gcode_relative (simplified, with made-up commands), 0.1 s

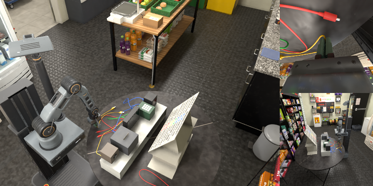R 108 348 31, 0 0 -100, -16 -99 0, 3. Base. Camera 1055 -322 1535, -42 56 -72, 79 61 1

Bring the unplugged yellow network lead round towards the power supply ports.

G91 G1 X0.0 Y0.0 Z-0.5 A0.0 B0.0 C0.0 S24.2
